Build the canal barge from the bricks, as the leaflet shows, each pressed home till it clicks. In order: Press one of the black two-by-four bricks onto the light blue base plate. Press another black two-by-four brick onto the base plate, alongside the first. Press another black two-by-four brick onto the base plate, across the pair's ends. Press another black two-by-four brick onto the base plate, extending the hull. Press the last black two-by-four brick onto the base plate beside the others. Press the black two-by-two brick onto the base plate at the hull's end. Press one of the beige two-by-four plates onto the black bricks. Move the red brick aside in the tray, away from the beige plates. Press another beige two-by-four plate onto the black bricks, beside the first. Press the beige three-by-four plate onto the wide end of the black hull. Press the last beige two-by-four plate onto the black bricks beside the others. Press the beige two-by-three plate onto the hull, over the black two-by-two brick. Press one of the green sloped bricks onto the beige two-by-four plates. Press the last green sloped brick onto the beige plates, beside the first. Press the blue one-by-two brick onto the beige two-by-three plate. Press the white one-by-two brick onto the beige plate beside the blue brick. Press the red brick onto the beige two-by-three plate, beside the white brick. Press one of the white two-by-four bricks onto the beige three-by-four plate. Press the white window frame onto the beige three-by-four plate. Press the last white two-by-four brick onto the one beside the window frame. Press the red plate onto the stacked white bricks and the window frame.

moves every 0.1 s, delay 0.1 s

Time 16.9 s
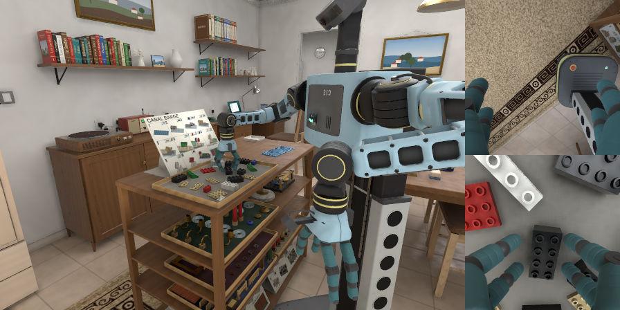C515 R491595540500600500595500531044t519470631i519530631m481530631r481470631e556537576 L546585359503600498480502598112t519566631i519434631m481434631r481566631e610512331

R498511497
R498514497
R498512497
hold
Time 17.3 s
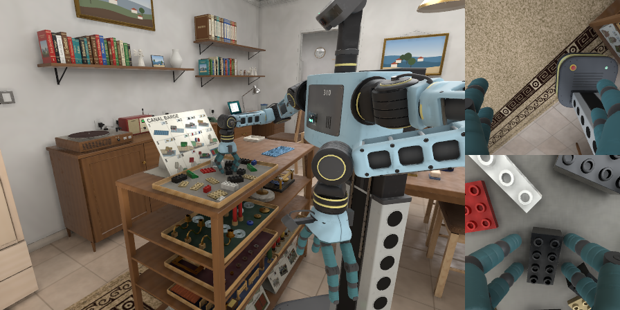C515 R491597540500600500595500531044t519470631i519530631m481530631r481470631e556538576 L546585359503600498480502598112t519566631i519434631m481434631r481566631e610512331

R497505497
hold
hold
hold
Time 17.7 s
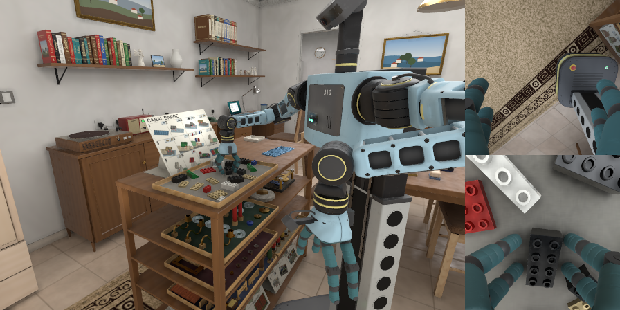C515 R492598540500600501595500531044t519470631i519531631m481530631r481470631e556538575 L546586359503600498480502598112t519566631i519434631m481434631r481566631e610512331

Rt500511500i500488500m500489500r500511500
Rt500505499i500491499m500492499r500509499
Rt500514496i500478494m500478494r500522494
Rt500522491i500467485m500467485r500534485
Rt500522492i500468485m500468485r500532485
